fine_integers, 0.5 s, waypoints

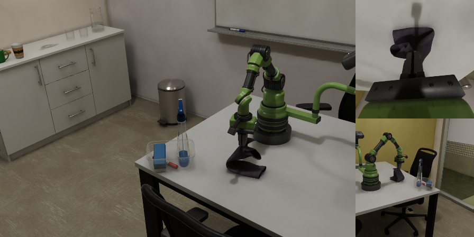R 328 58 147, 0 0 -100, 36 -93 0, 3. Camera 1471 820 960, -64 -62 -46, -67 74 -6
32770,5825,14732,-30840,-5772,6,302

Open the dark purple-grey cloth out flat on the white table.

32861,4622,18606,-30840,-5765,11,347
